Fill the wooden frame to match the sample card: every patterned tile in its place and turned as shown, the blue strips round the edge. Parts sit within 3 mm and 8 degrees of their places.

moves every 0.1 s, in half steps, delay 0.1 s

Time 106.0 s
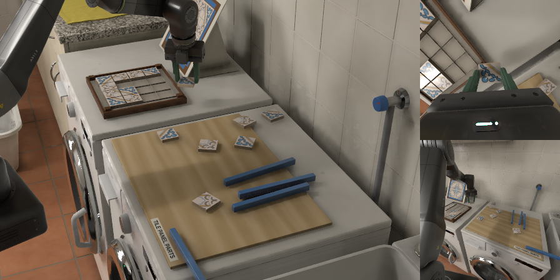C532 R482711673503599514599499483048e417609612

R411500559500468500500
R411502559500466500500
R414506558502466501500
R419512555502468501500
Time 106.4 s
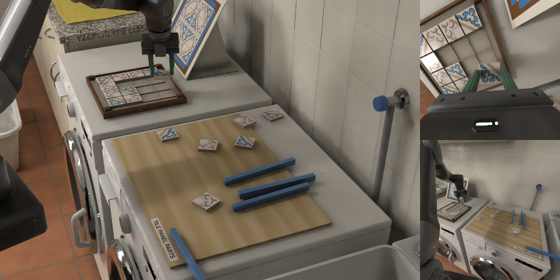C532 R462712687499599513600500509048e408608619

R432518546500472500500
R445520536500474500500
R466520521502482501500
R485516508502490501500
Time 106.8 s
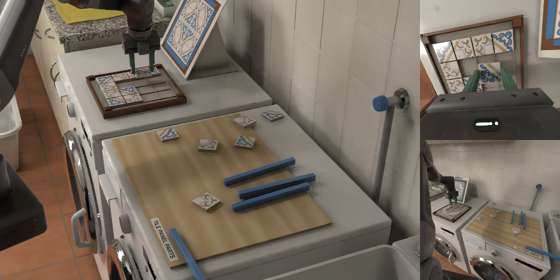C532 R447716697496599513595500531048e401611625

R496510499
R499500498500498500500
hold
hold
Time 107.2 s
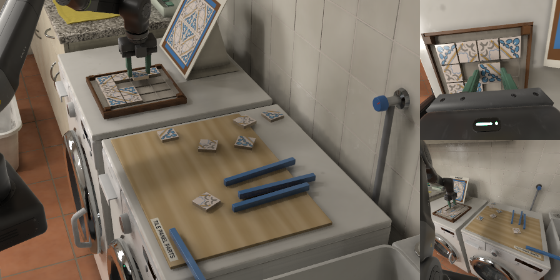C532 R445718699495599513593500536048e401613626

hold
hold
R503498497
hold
R501498496
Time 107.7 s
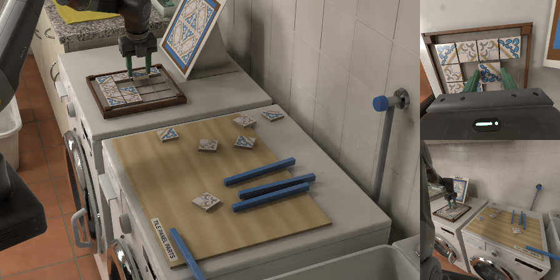C532 R445718699495599513593500536048e401613626

R501496496
hold
hold
R499506498
R498516499
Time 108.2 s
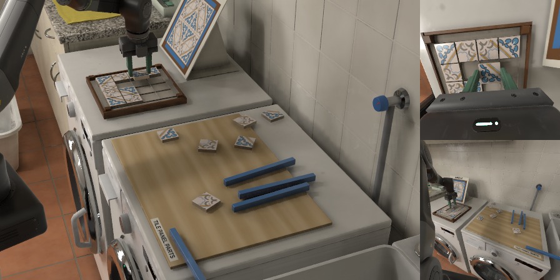C532 R445718699495599513593500536048e401613626

R498522499
R499520498
R499518498
R501512498
